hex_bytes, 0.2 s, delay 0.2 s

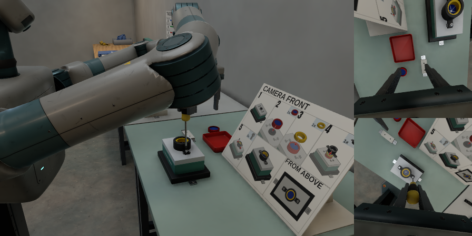R 25 279 767, 0 100 1, 71 1 -71, 29. L 112 374 1035, 0 100 0, -95 0 -30, 82. Base. Camera 511, 0 37 93, 100 1 0

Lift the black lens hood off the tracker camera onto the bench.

57B889822800800800D8E9DF9A07F280380080C5CF800800800
